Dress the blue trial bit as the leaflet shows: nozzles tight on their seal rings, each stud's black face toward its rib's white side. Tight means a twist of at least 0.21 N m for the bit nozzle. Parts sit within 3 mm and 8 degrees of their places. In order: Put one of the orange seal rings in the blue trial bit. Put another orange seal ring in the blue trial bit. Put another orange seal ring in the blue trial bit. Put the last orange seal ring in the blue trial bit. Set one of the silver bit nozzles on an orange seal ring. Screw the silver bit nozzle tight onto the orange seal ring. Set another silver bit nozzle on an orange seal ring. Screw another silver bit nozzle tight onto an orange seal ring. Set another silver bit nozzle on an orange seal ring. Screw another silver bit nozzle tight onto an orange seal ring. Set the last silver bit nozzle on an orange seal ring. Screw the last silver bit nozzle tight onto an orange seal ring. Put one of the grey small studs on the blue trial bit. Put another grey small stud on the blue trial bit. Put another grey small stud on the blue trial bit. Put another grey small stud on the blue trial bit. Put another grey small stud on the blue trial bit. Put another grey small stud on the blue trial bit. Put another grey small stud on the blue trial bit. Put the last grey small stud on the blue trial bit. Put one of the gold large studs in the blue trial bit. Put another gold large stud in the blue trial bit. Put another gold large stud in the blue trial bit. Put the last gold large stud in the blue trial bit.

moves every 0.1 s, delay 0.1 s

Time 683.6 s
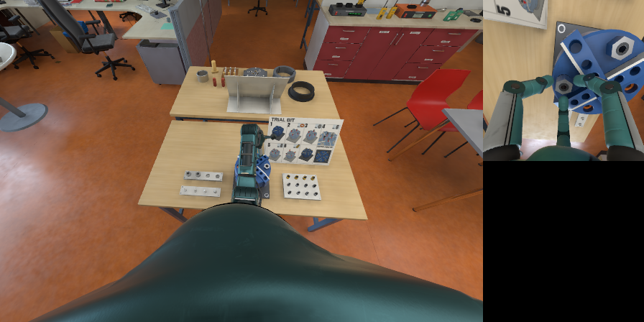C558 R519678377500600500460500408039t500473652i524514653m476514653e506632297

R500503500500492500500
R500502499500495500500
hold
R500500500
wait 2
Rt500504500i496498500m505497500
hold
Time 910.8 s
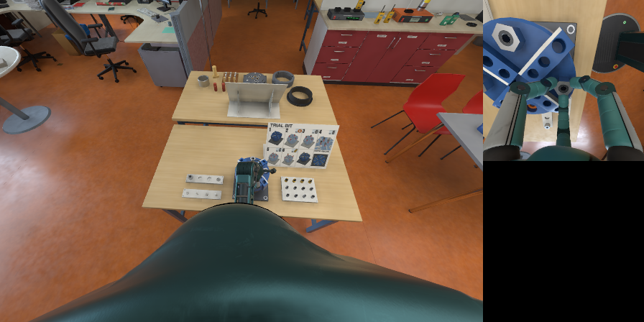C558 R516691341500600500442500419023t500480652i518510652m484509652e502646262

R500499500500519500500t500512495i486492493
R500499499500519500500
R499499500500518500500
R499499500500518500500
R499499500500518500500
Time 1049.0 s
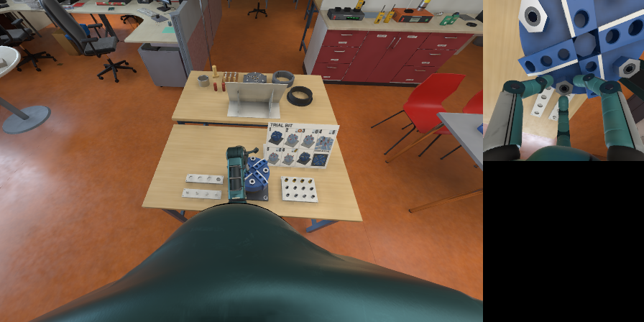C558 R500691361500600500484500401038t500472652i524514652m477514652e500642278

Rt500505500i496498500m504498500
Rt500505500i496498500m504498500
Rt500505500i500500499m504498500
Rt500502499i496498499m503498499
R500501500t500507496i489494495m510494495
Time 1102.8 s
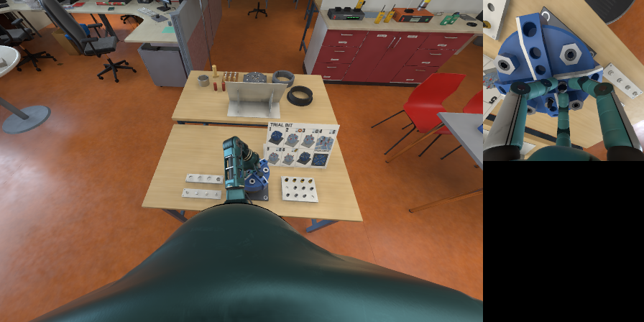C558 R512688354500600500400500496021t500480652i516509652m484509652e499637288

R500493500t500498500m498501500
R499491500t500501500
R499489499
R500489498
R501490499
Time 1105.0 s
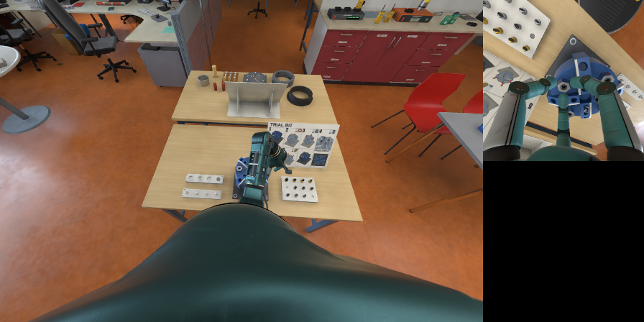C558 R543678352499600500400499498026t500478652i519511652m482511652e511636289

R554500498
R554500498
R553500497500501499500
R553499496500502499500
R553498496
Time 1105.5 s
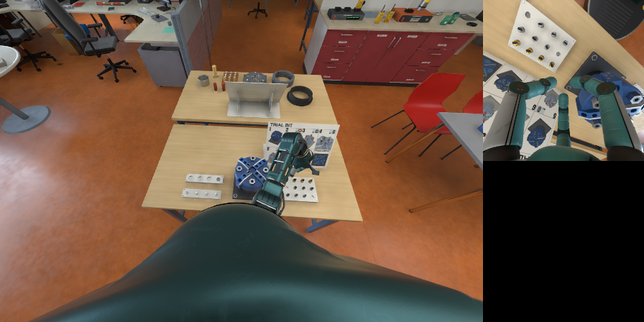C558 R571678350499600500400499500026t500478652i519511652m482511652e524631293

R553497496501501500500
R553497496501501500500
R547496497501502499500
R539496499
R530497500
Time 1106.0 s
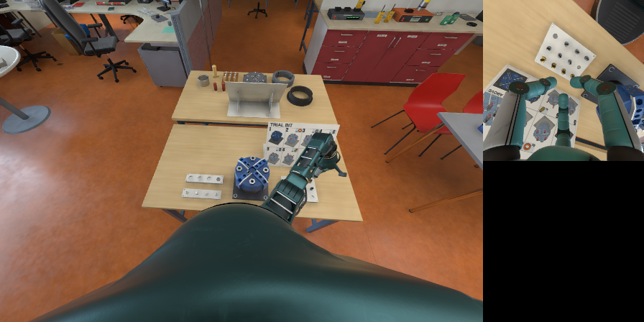C558 R599676348499600500400499503026t500478652i519511652m482511652e542619298

R523499501
R517499500
R513499499500501499500
R509499500
R506499500
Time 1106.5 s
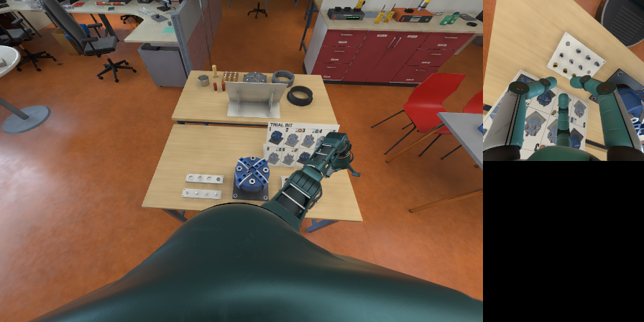C558 R610676348500600500400500504026t500478652i519511652m482511652e548611300

hold
hold
hold
R499502500
R500505500e501504501
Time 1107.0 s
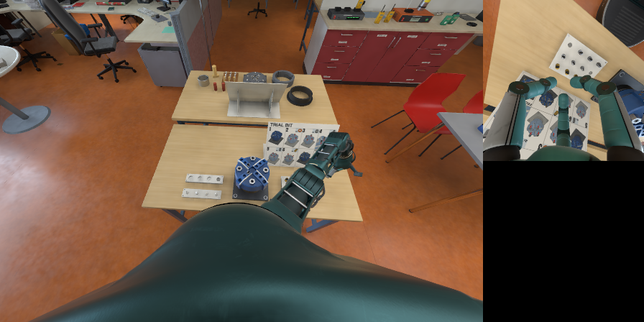C558 R611676348500600500400500504026t500478652i519511652m482511652e549611300

R500511500e501510501
R500517500e501517500
R500522500e501520500
R500527500e501520501
R500524501e501520501
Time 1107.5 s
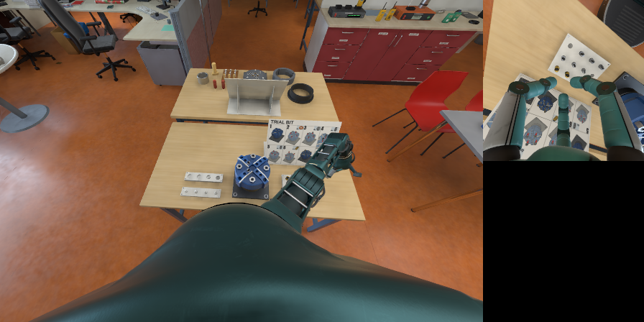C558 R611677348500600500400500504026t500478652i519511652m482511652e549610300

R500521501e500521500
R500520500e500522500
R500522500e500521500
R500522500e501521500
R500521500e500521500
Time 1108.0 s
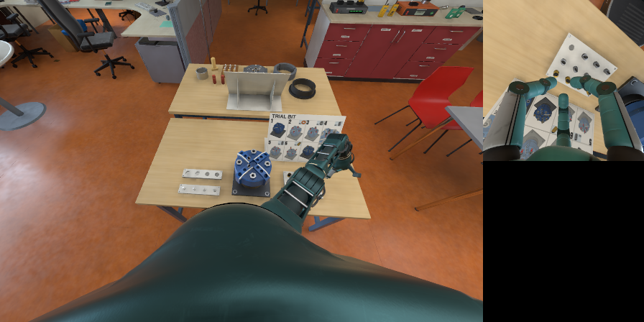C558 R611677348500600500400500504026t500478652i519511652m482511652e549609301

R500519500e500521500
R500520500e500521500
R500520500e500522500
R500521500e500522500
R500521500e500522500
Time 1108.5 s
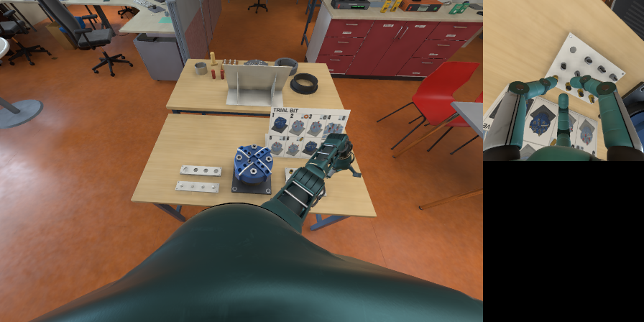C558 R611677348500600500400500504026t500478652i519511652m482511652e549610301

R500522500e500522500
R500522500e500522500
R500521500e500522500
R500521500e500522500
R499521500e500522500
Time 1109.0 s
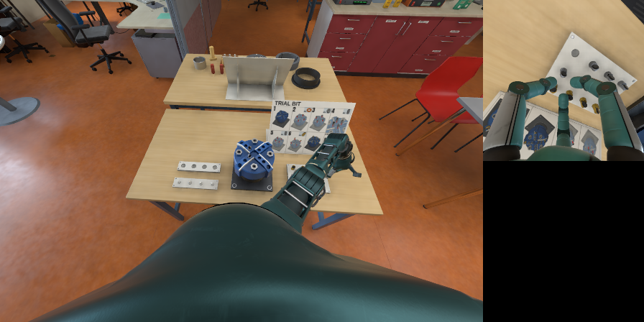C558 R611677348500600500400500504026t500478652i519511652m482511652e549609301

R499518500e500522500
R500513500e500520499
hold
hold
hold
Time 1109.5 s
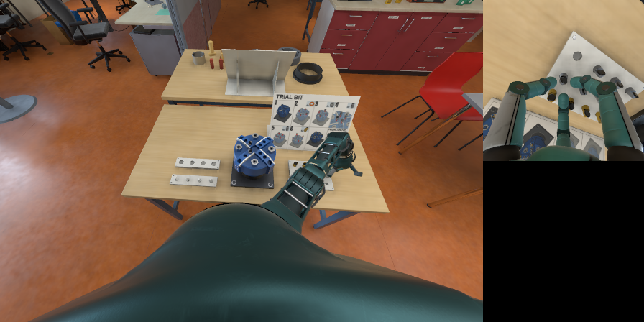C558 R611675348500600500400500504026t500478652i519511652m482511652e549610300

hold
hold
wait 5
R500503500
R500506500
R500509500
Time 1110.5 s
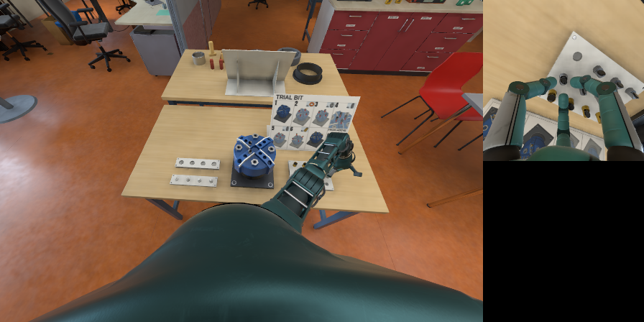C558 R611677348500600500400500504026t500478652i519511652m482511652e549610301

R500510500
R500511500
R500510499
R500509499
R500508499
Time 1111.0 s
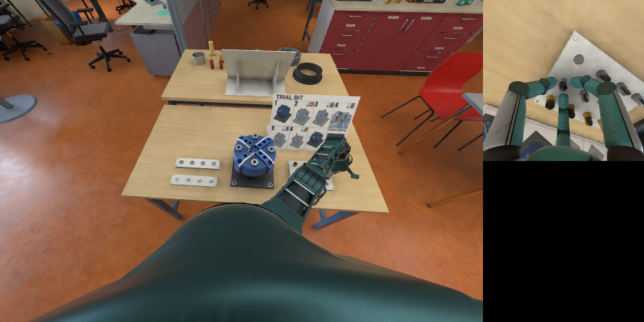C558 R611682348500600500400500504026t500478652i519511652m482511652e550609301

R500506500
R500504500
R500502500
Rm501500500
R500502500t500505499i494497498m506497498
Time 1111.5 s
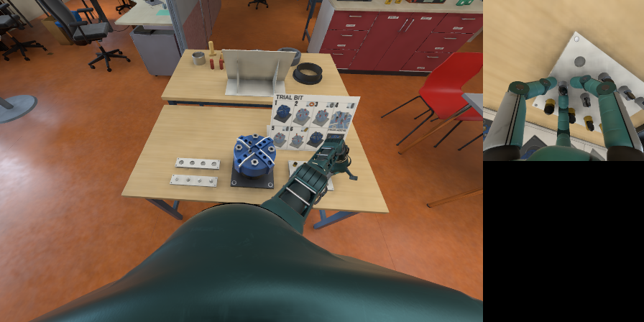C558 R611684348500600500400500504026t500478652i519511652m482511652e550607302

Rt500509496i489494495m511494495
Rt500510496i488493494m512493494
Rt500495502i505503503m495503503
Rt500493503i508504504m492505504
Rt500497502i503502502m498501502
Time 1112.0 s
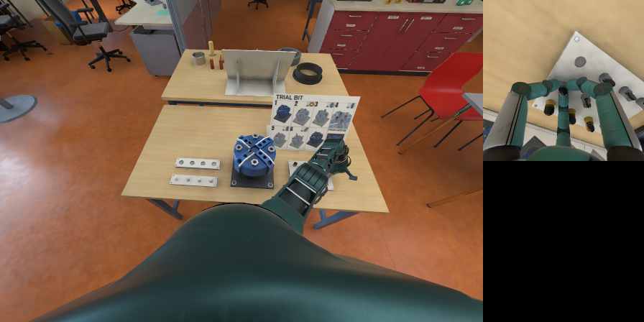C558 R611684348500600500400500504016t500483651i514508651m486508651e550607302

Rt500505498i494497497m506496497
Rt500510496i488493494m512493494
Rt500509496i488493494m512493494
Ri491495496
hold
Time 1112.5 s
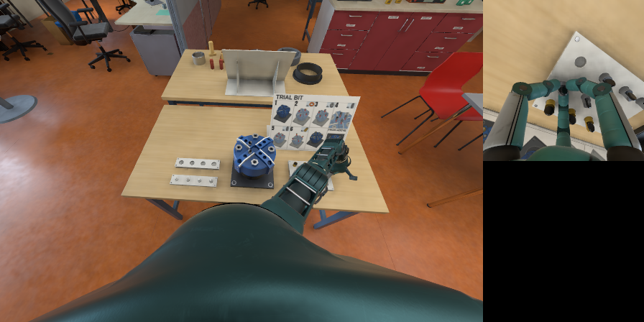C558 R611684348500600500400500504011t500485650i512507650m489507650e550607302

hold
R500500500
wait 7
R500499499
R500498499
R500498499
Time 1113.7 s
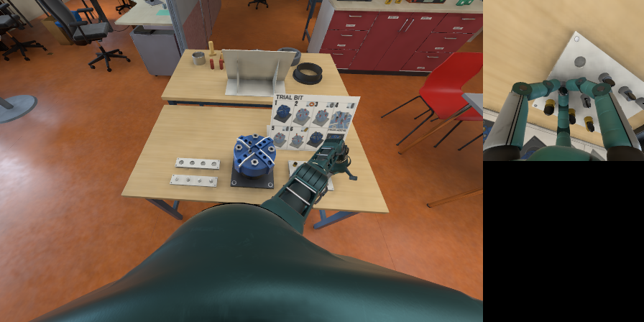C558 R611684348500600500400500504011t500485650i512507650m489507650e550608302

hold
hold
hold
Rt500503499i496497498m504497498
Rt500500501i499500500m501500500
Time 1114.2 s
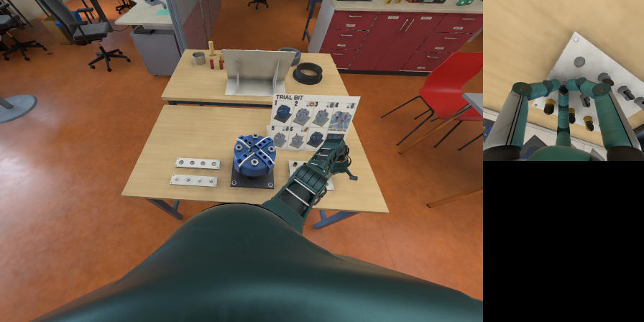C558 R611683348500600500400500504011t500485650i512507650m489507650e550608301

Rt500499500i501500500m499500500
Rt500499500i501501500m499501500
Rt500499499
hold
hold
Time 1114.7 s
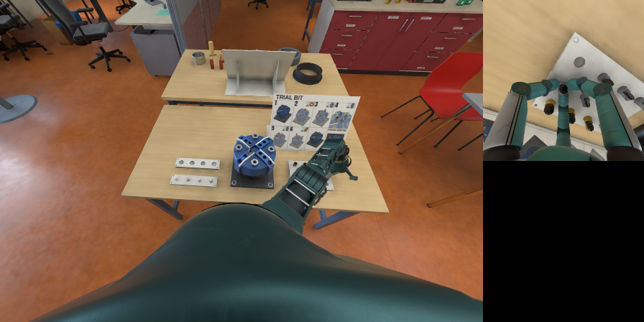C558 R611683348500600500400500504015t500483651i513508651m487508651e550608301

Rt500501500
hold
hold
Rt500497502i502501502m498501502
Rt500501502i499499502m501499502
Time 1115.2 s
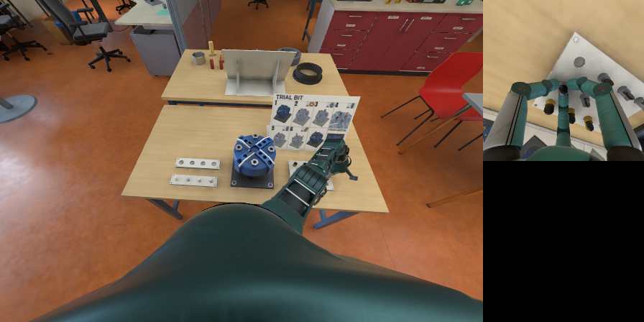C558 R611683348500600500400500504016t500483651i514508651m486508651e550608301

Rm502499501
Rt500504500i496498500m504497500
Rt500505500i495497500m501499500
Rt500501500i498499500
Rt500504498i495497497m506496497
Rt500508496i490495494m512493494
Rt500508496
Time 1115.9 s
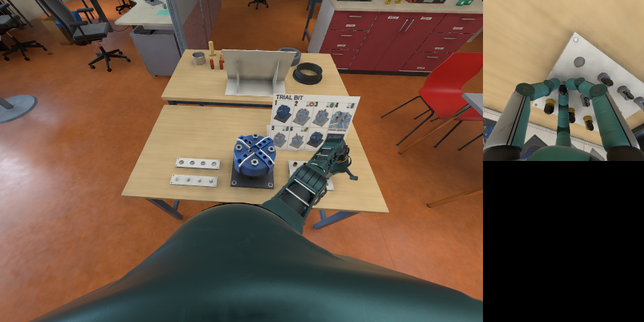C558 R611683348500600500400500504012t500485653i511507653m487507653e550608302

hold
Rm510494494
hold
hold
R500498500
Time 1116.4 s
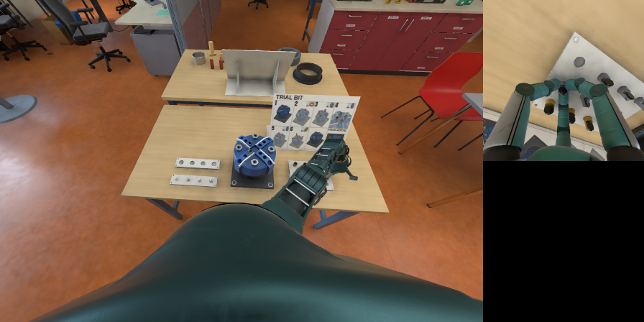C558 R611683348500600500400500504011t500485652i511506652m488507652e550608301

R500494500e500495500
R500488500e500488500
R500481500e501481500
R500477500e500479500
R499472500e499480499
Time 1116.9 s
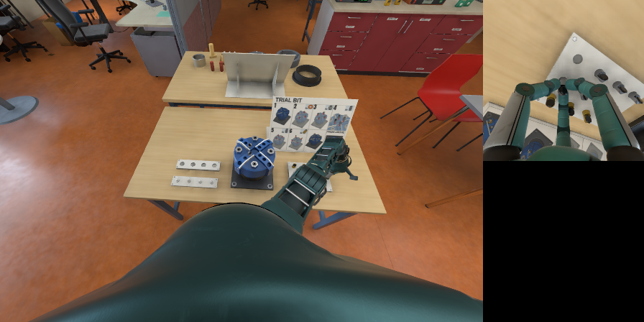C558 R611683348500600500400500504011t500485652i511506652m488507652e550608301

R499471500t500509496i490494494m511493494e499480499
R500473500t500510495i488494493m512492493e500478499
R500476500m513492493e501477500
R500477500t500511495i487493493m514491492e501477500
R500477500m514491492e500477500
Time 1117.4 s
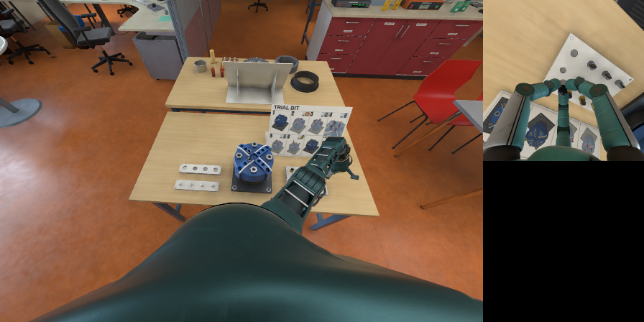C558 R611681348500600500400500504011t500485652i511506652m488507652e549609301

R500477500m514491492e500477500
R500477500m514491492e500478500
R500478500e501478500
R499479500e500478500
R500477500e500477500
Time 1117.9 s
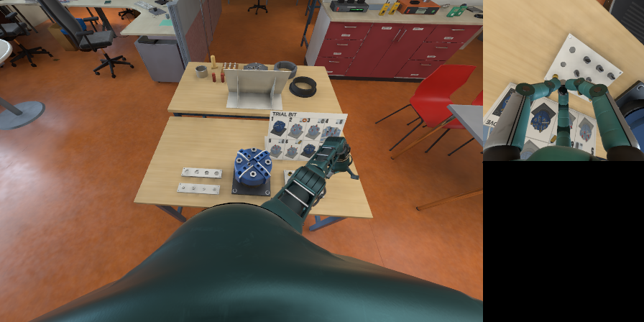C558 R611681348500600500400500504010t500485652i511506652m488507652e549609301

R500477500e500477500
R500478500e501477500
R499478499e500478500
R500476500e500477500
R500478500e501476500
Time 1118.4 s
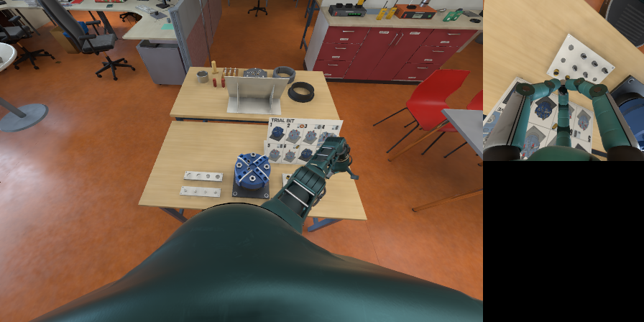C558 R611682348500600500400500504010t500485652i511506652m488507652e549609301

R500482500e502474502
R499488500e502478502
R500494500
R500498500m513491492
hold
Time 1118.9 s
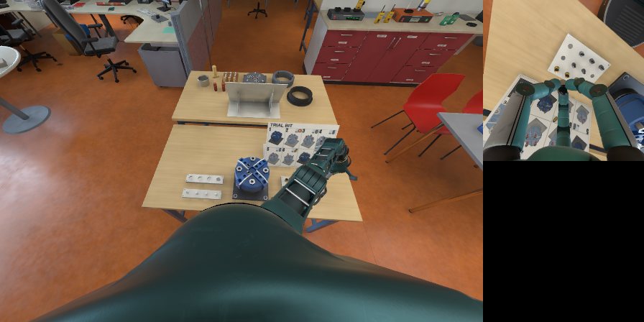C558 R611683348500600500400500504010t500485652i511506652m488507652e550608301

hold
hold
R498500502503503501500
R496501505506508502500
R495502508508512503500t500511494m513491492
R494501510510514503500m513491492
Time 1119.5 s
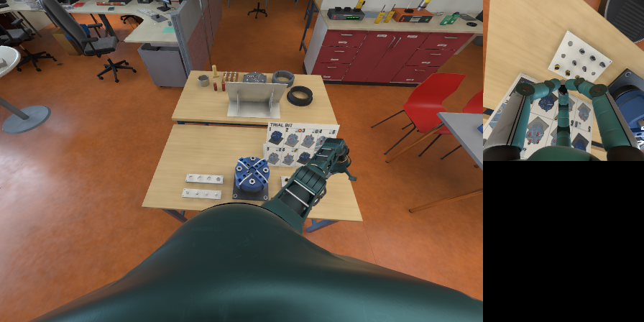C558 R610684349499600506401498511010t500485652i511506652m488507652e550609301

R494501510511515503500m513491492
R494503510511516503500m513491492
R495502510511516503500m513491492
R494502510510516504500m513491492
R493502510510516504500m513491492
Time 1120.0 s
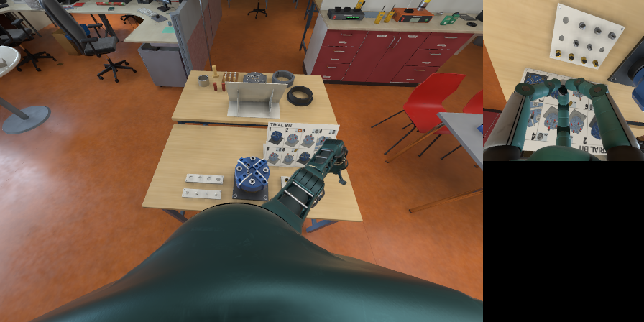C558 R607685355498597525408488536010t500486652i511506652m488507652e548611300

R493502511510516504500m513491492
R492502510510516504500m513491492
R493500510510516504500m513491492
R492501510510516504500m513491492
R492501511510516504500m513491492
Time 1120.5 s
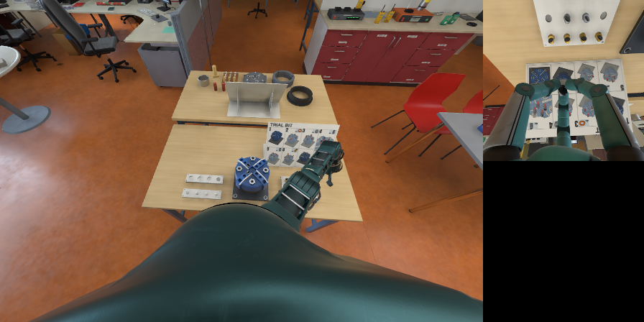C558 R604686360500591541421475556010t500486652i511506652m488507652e546614299

R492501511510516505500i487493492m513491492
R492501509509516505500m513491492
R493500509509516505500m513491492
R493499509509516505500i488493493m513490492
R492499508509516505500m513490492
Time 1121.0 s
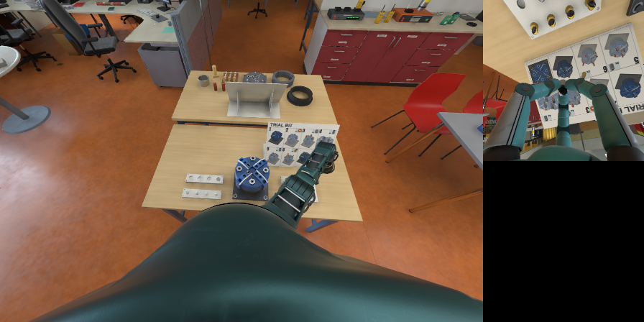C558 R600686366508583556444457571010t500486652i511506652m488507652e543618298

R492499508509516505500m513490492
R491499508509517506500m513490492
R490498508509517506500m513490492
R490497508508516506500m513490492
R490498507508516506500m513490492
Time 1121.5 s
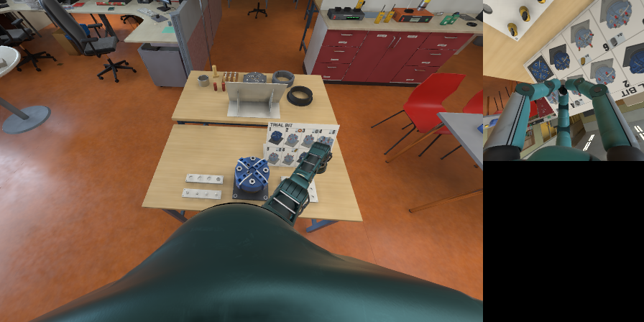C558 R596685370517575564469443576010t500486652i511506652m488507652e540621296

R489498507508516506500m513490492
R488498506508516506500m513490492
R488498505508516507500m513490492
R489497505508517507500m513490492
R489496505507517507500m513490492
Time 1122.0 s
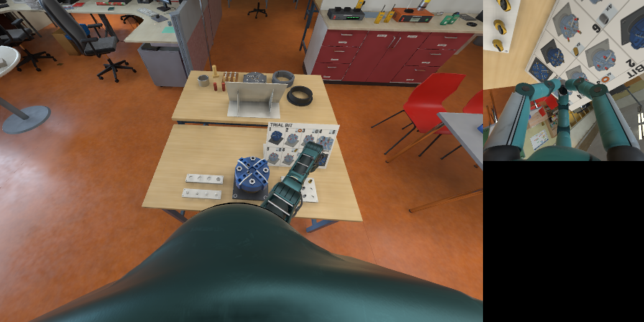C558 R591684374529568567497431572010t500486652i511506652m488507652e535625295

R488495505507516507500m513490492
R487496504507516508500m513490492
R487496503507516508500m513490492
R487496502507516508500m513490492
R486495503507516508500t499510495m513490492
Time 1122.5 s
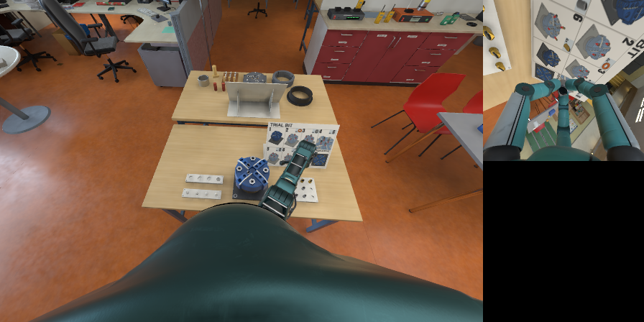C558 R585682376541564565530424557010t500486652i511506652m488507652e530628293

R485496502506516509500t499510495m513490492
R485495502506516509500t499510495m513490492
R484494501505516509500t499510495m513490492
R484494501505516509500t499510495m513490492
R484494500505516510500t499510495m513490492
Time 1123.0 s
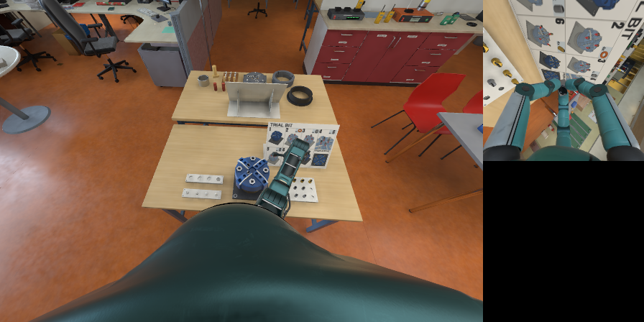C558 R577679377549565558555425537010t500485652i511506652m488507652e526631292

R484495499505515510500t499510495m513490492
R483495498505515510500t499510495m513490492
R483495498504515510500t499510495i488494493m513490492
R483494498504516511500t499510495i488494493m513490492
R483494497503516511500t499510495i488494493m513490492
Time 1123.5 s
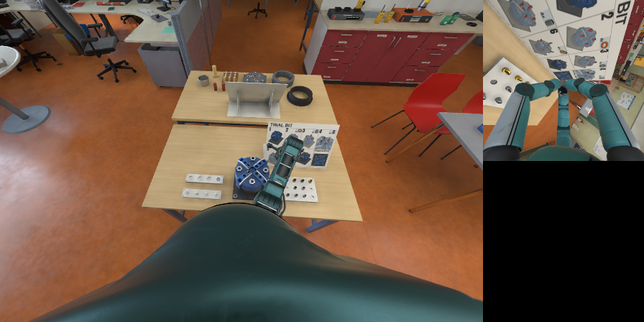C558 R570677376552569550573434515010t500485652i511506652m488507652e523632291

R482495495503515512500t499510495i488494493m513489492
R480494494503515512500t499510495i488494493m513489492
R479494494502515512500t499510495i488494493m513489492
R479495493501515512500t499510495i488494493m513489492
R479496493501514512500i488494493m513489492
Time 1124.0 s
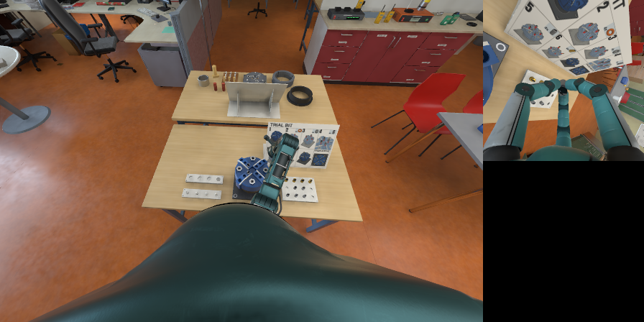C558 R559674373549578538587452488010t500485652i511506652m488507652e519634290

R479496492501514513500t499511495i488494493m513489492
R478496492500514513500t499511495i488494493m513489492
R478497491499515513500t499510495i488494493m513489491
R477499489498514513500t499511495i488494493m513489491
R477501488498514514500t499511495i488494493m513489491
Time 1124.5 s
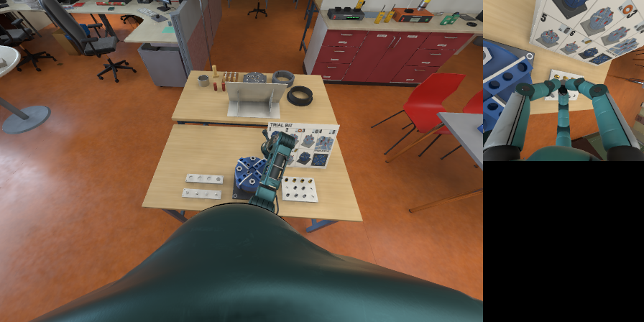C558 R548673369540587528590470467010t500485652i511506652m488507653e517635288

R476503488497514514500t499511495i488494493m512490492
R477504488497513513500t499511495i488494493m512490492
R477505487496513513500t499511495i488494493m512489492
R478507486495513514500t499511495i488494493m512489492
R478508485494513514500t499511495i488494493m512489492
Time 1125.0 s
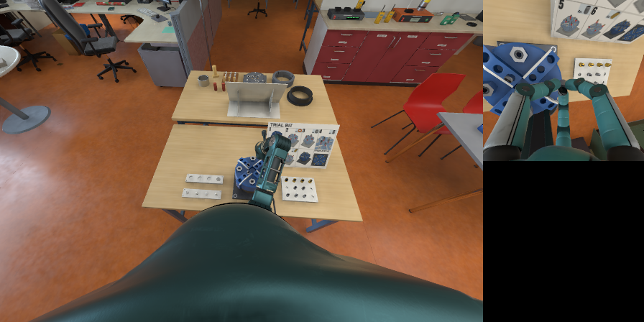C558 R536675362523596516584489447010t500486652i511506652m488507652e515637285

R479509484493512513500t499511494i488494493m512489491
R479509483493511511500t499511494i488494493m512489491
R482509485494509509500t499511495i488494493m512489492
R488510490496507507500t499510495i488494493m512489492
R494513495498504504500t499510495i488494493m512489492
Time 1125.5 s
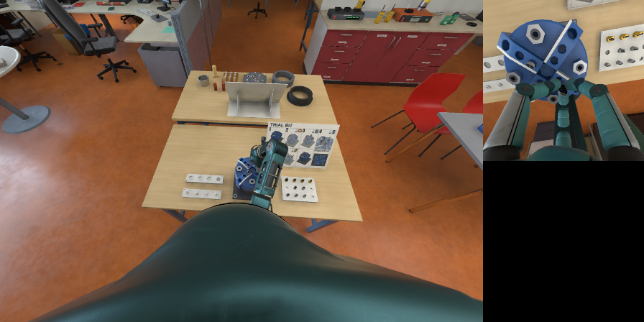C558 R524680354503600501572499430010t500486652i511506652m488507652e513640281

R499513498499502502500t499511495m513489492
R500511500t499511495m513489492
R501507501t499511495m513489492
R500505501t499511494i489494493m513489491
Rt499511494m513489491
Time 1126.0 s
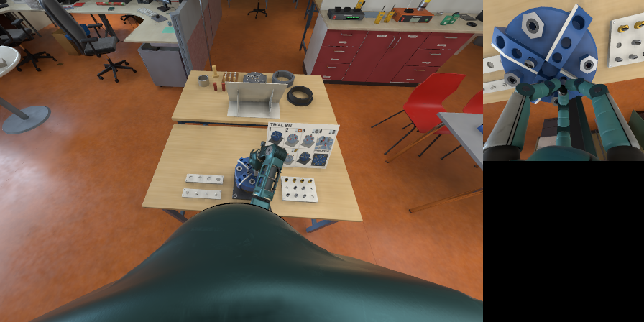C558 R523685353500600500570500428010t500486652i511506652m488507652e513640280

Rt499511494m513489491
Rt499510495m512489492
Rt499510495m512489492
Rt499511495m512489492
Rt499511495m512489492
Rt499511495m512489492
Rt499511495i489494494m512489492
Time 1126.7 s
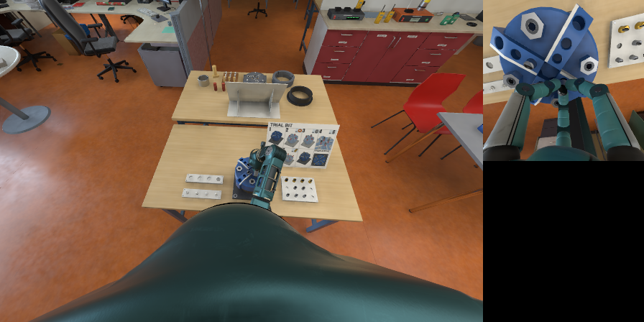C558 R523686353500600500570500428010t500486652i511506652m488507652e513640280

Rt499511495m512489492
Rt499511495m512489492
R500500500500501500500t499511495m512489492
R500501500500502500500t499511495m512489492
R500502500500502500500m512489492
Rt499511494i489494494m512489492
R500501499t499511494i489494494m512489492
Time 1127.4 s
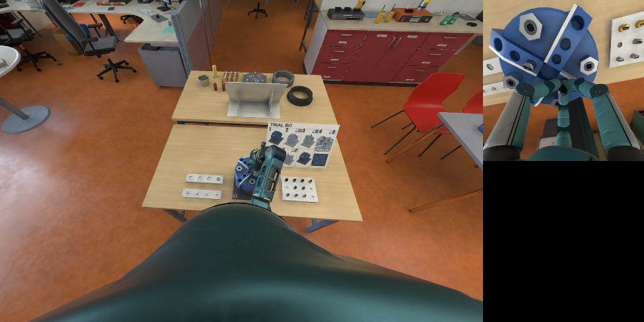C558 R523686353500600500568500427010t500486652i511506652m488507652e513640279

Rt499511494i489494494m512489492
R500501500t499510495i489494494m512489492
R500501500t499510495i489494494m512489492
R500501500t499511495i489494494m512489492
R499501499t499511495i489494494m512489492
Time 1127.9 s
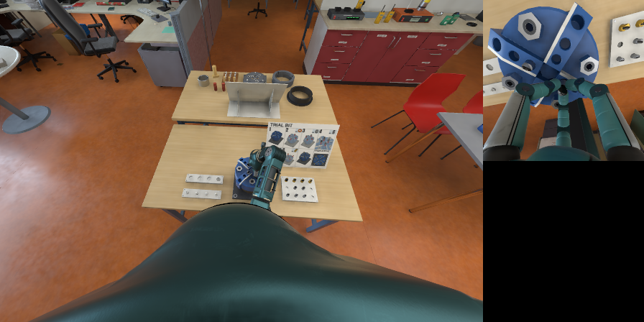C558 R523687353500600500568500427010t500486652i511506652m488507652e513640279

R499502499t499511495i489494494m512489492
R499503499t499511495i489494494m512489492
R500504499t499511495i489494494m513489492
R499504499t499511495i489494494m513489492
R499502500t499511494i489494494m513489491
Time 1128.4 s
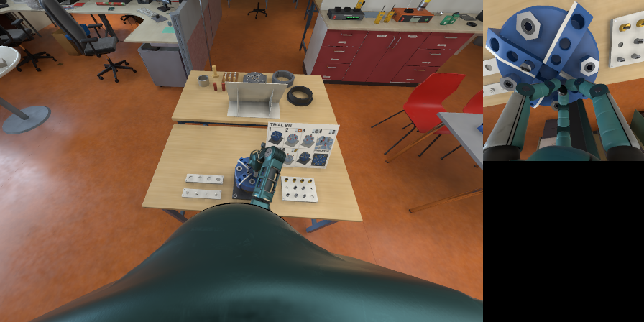C558 R523688353500600500568500427010t500486652i511506652m489507652e512640279

R499502500t499511494i489494494m512489491
Rt499511494i489494494m512489491
Rt499510495i489494494m512489492
Rt499510495i489494494m512489492
Rt499511495i489494494m512489492
Rt499509496i491495496m510491494
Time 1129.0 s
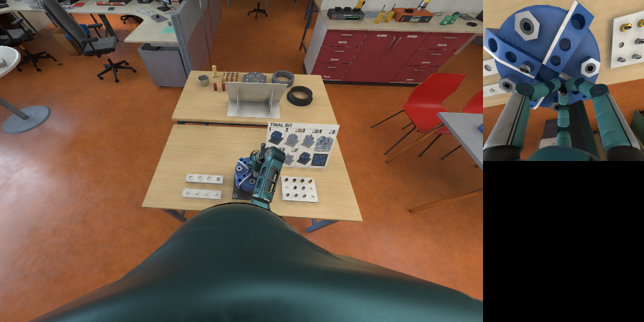C558 R523689353500600500568500427010t500486652i511506652m489507652e512640279

Rt500503499i497498499m504497498
Rt500499500i501500500m499500500
hold
Rt500498499i501501499m499501499
Rt500498499i502501499m498501499
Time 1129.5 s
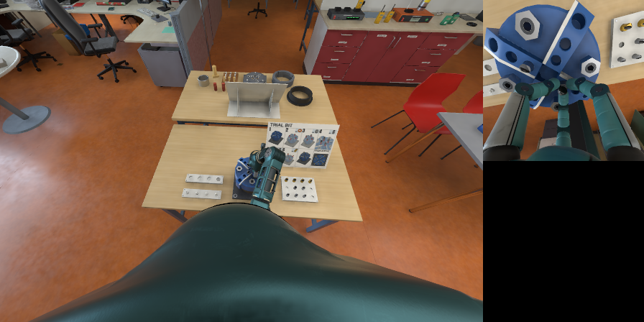C558 R523688353500600500568500427014t500484653i513507653m487507653e512640279

Rt500498500m498501500
R500500500i502501500
Ri502501501m498501501
Rm498501500
Rm498501500
Ri501501500m498501500
hold
